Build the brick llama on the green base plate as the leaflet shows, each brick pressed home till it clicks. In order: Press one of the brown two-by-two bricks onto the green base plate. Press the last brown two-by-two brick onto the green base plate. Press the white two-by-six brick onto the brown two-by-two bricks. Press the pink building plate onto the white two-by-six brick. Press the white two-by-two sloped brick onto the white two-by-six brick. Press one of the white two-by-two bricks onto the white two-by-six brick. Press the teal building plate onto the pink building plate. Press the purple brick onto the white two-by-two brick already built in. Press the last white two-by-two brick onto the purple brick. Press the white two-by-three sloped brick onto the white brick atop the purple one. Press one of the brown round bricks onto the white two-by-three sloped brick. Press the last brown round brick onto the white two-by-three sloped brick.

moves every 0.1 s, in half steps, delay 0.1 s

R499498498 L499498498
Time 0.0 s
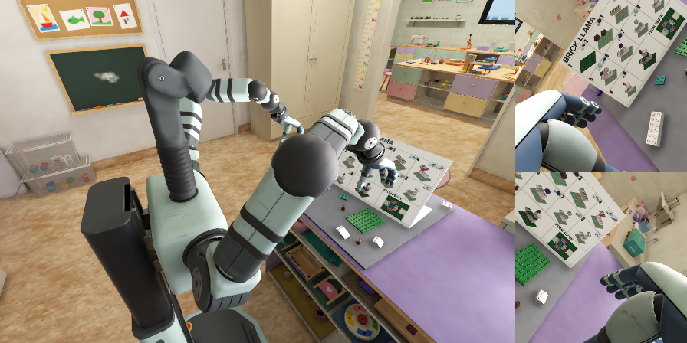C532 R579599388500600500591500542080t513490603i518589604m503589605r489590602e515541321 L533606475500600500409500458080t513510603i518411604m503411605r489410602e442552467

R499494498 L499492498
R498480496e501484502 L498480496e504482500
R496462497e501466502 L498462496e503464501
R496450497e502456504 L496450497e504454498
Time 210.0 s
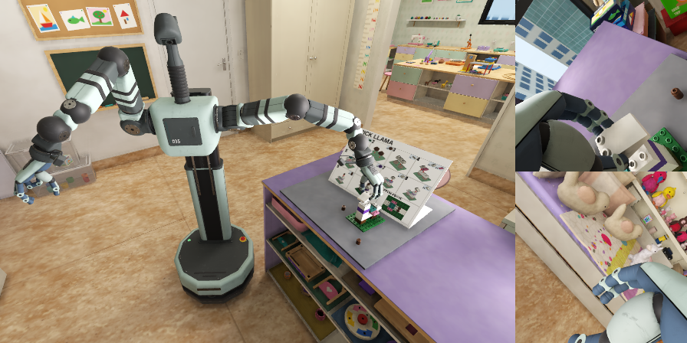C532 R345601385500600500413500450047t513509604i520569605m505569605r492534555e383526464 L603645432500600500449500586026t513482604i521443605m506443605r492464547e535569463

L496512502
hold
hold
hold
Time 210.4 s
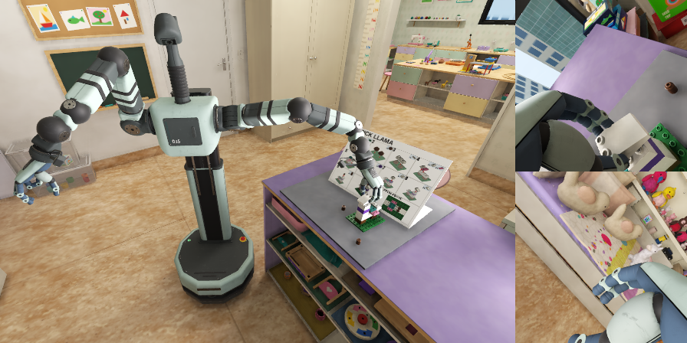C532 R345601385500600501413500450047t513509604i520569605m505569605r492534555e383526464 L603647432500600500451500587026t513482604i521443605m506443605r492464547e536570464

L497502504
L495508504
L495508504498502501500
L497504504
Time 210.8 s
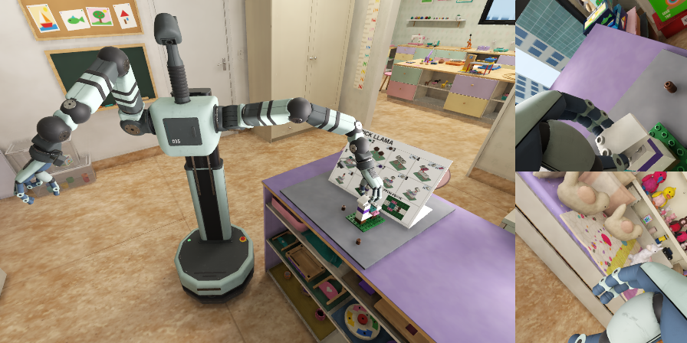C532 R345601385500600500413500450047t513509604i520569605m505569605r492534555e383526464 L603648432500600500451500587026t513482604i521443605m506443605r492464547e536570464

L499502503500500500500
hold
hold
hold
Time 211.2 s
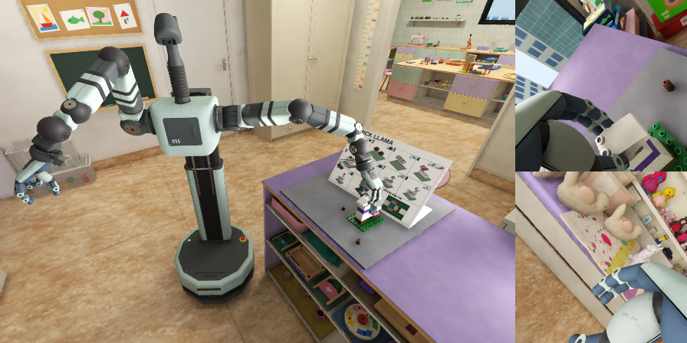C532 R345601385500600500413500450047t513509604i520569605m505569605r492534555e383526464 L603650432499600500452500587026t513482604i521443605m506443605r492464547e536571464

hold
L496498502
L496500502
L496502502
L496504502
L496506502
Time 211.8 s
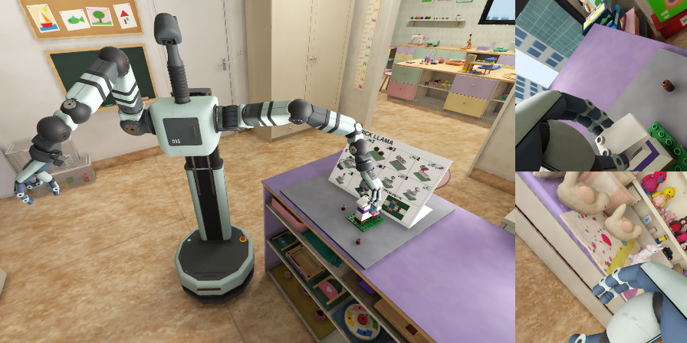C532 R345601385500600500413500450047t513509604i520569605m505569605r492534555e383526464 L603650432499600500452500588026t513482604i521443605m506443605r492464547e536571464

L496508502
L496508502
L496512502
L497518504
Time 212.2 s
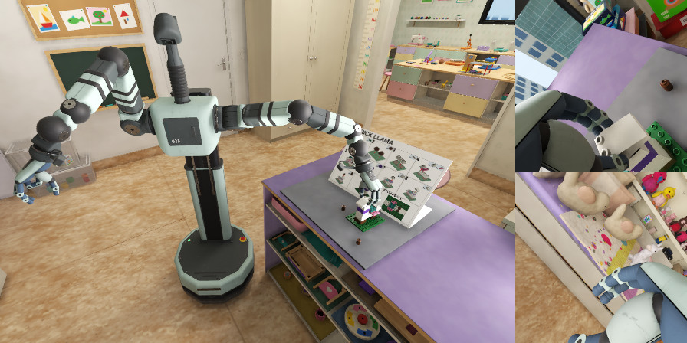C532 R345601385500600500413500450047t513509604i520569605m505569605r492534555e383526464 L603651432500600500452500588026t512482604i521444605m506443605r492464547e536572464

L497518504
L497518504
hold
L500514504
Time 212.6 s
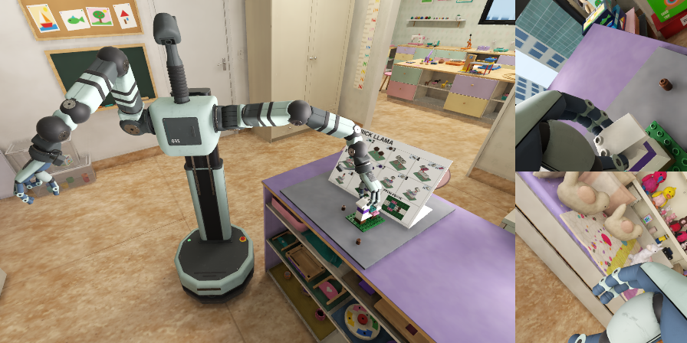C532 R344601386500600500413500450047t513509604i520569605m505569605r492534555e383526464 L603652432500600499452501588025t512482604i520444605m506443604r492464547e537573464

L498508505
L498502505
L497498504
L497498504
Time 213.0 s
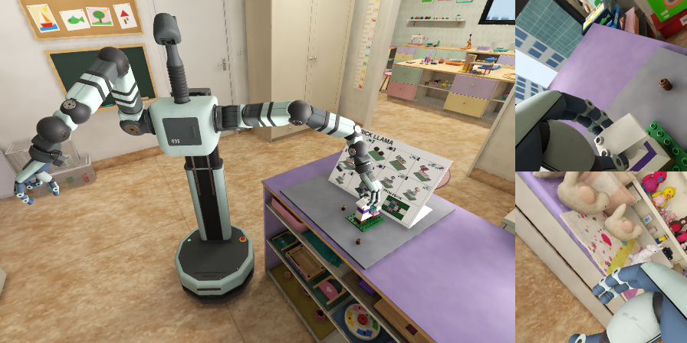C532 R345601385500600501413500450047t513509604i520569605m505569605r492534555e383526464 L603652432500600500452500588026t512482604i521444605m506443604r492464547e537573464

hold
hold
L497498504t501486497i499507498m499506498
L496496502t500501500i500501500m500501500
L496494502i500499500m500499500
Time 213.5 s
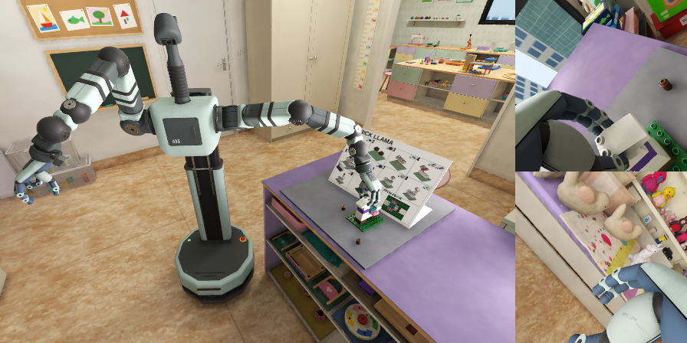C532 R345601385500600500413500450047t513509604i520569605m505569605r492534555e383526464 L603652432499600500452500588027t512482605i521443605m505443605r492464547e536572464

L498492501
L498490501t500499500i500499500m500499500
L496486502t500501500i500499500m500499500
L496478502t500504500i500495500m500495500
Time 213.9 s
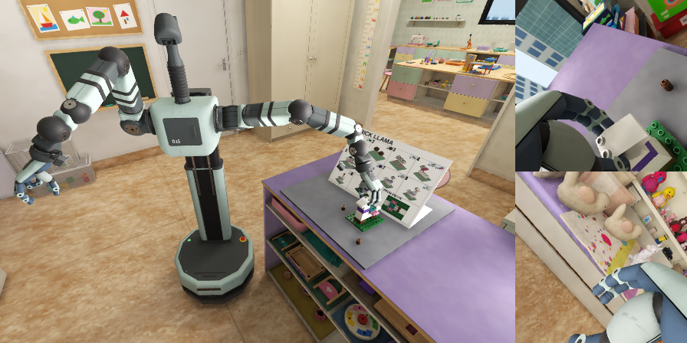C532 R345601385500600500413500450047t513509604i520569605m505569605r492534555e383526464 L603651432499600500452500587030t512484605i521442605m506441605r492464547e536572464

L496470500t501507500i500491500m500492500r500501504
L492462488500496500500i499491500m500491500r500502505
L485462474500488500500t500503500r500502506
L474480451500476500500r500501505
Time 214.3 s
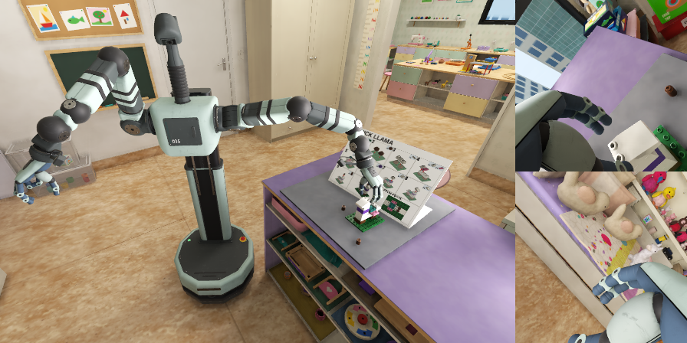C532 R345601385500600500413500450047t513509604i520569605m505569605r492534555e383526464 L602644430499600500449500586045t513491605i520433606m506433605r492466551e533566461

L460508433502468499500
L462538427502462499500
L468558431500458500500
L479566439500462500500r500500501
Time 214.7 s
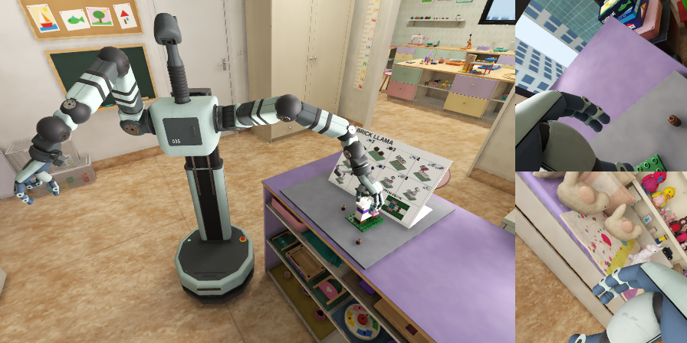C532 R345601385500600501413500450047t513509604i520569605m505569605r492534555e383526464 L596646417500600500433500574047t512491605i520432606m506431605r492467555e523565450

L485564447499468498500
L488560461499476498500
L488550475499486498500
L491538487501494497500
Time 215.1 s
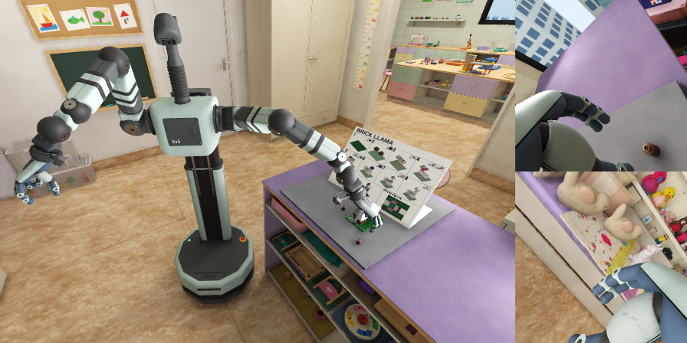C532 R345601385500600500413500450047t513509604i520569605m505569605r492534555e383526464 L592661406499600500416500555047t512491605i520432606m506431605r492467556e518574442

L496526495502498499500
L498512501500498500500
L499502503
hold
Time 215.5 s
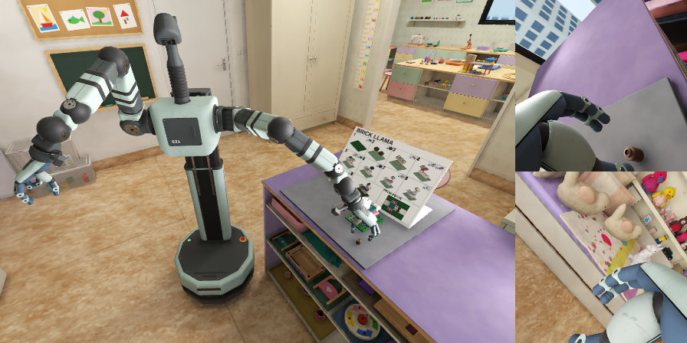C532 R345601385500600500413500450047t513509604i520569605m505569605r492534555e383526464 L592668404500600500415500552047t512491605i520432606m506431605r492467556e518579441

hold
Li500498500m500501500
Lt500504501i498493501m499509498
Lt500511500i496487500m498525484
Lt500517499i495484499m499529468
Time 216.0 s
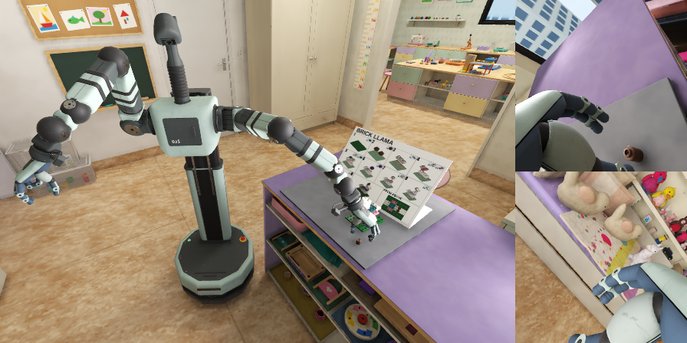C532 R345601385500600500413500450047t513509604i520569605m505569605r492534555e383526464 L592668404500600500415500552049t512493605i519426606m505437604r492467556e518579441

Lt501515498i495487498m501520463
Lm501508475
hold
Lm500501496
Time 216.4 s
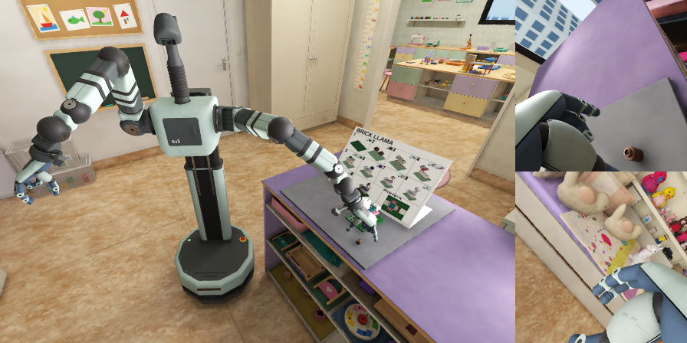C532 R345601385500600500413500450047t513509604i520569605m505569605r492534555e383526464 L592668404500600500415500552060t513510604i513411604m505463564r492467556e518579441

Lt500501500
L496500502t500497501i500508502
Lt500494501i500511501
L498502501t500491501i500513501
L499502503t499490500i499511500
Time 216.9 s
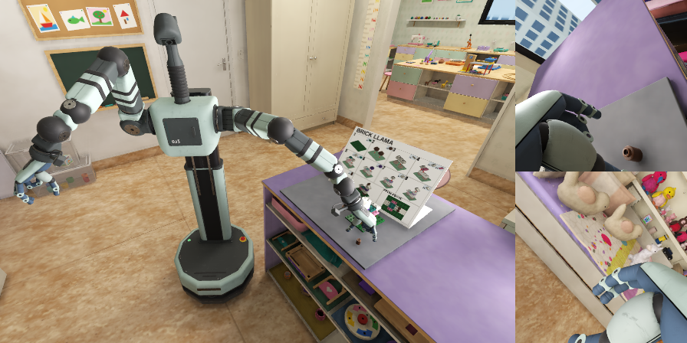C532 R345601385500600500413500450047t513509604i520569605m505569605r492534555e383526464 L591668404500600500415500552054t513507604i513418605m505464562r492467556e518579441

L498504505t499489500i499510500
L496504506t500489500i500511500
L497504504t500489500i500507500
L497504504t500490500i500505500
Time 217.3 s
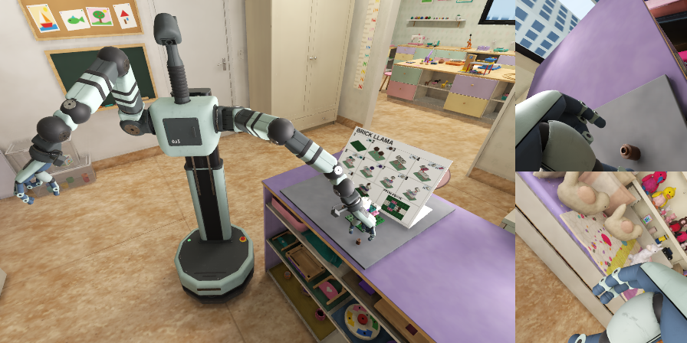C532 R345601385500600500413500450047t513509604i520569605m505569605r492534555e383526464 L591670404500600500415500552031t513493605i513434605m505464562r492467556e518580441

L498506505t500502500i500502500
L498506505t501498500i501508499m500500499r500500499
L498510505500502500500t500501500i500502500m500499500r500499500
L497516504t500496500
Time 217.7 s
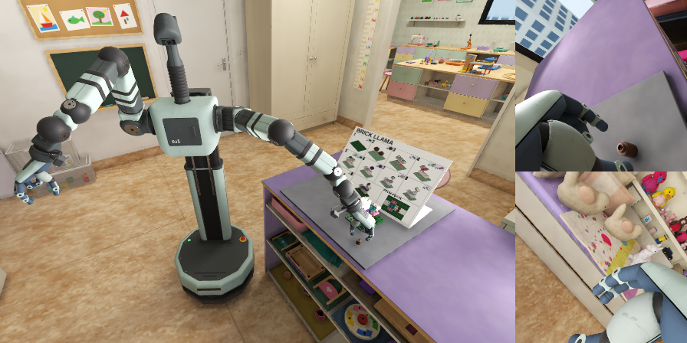C532 R345601385500600500413500450047t513509604i520569605m505569605r492534555e383526464 L591671404500600500415500552025t513489605i513438605m505464562r492467555e518581441

L497518504t500495500m500500501
L499516503t500494499i500505499m501500500
L499512503t500499500i499500500r500501500
L496506502t500499500i500499500
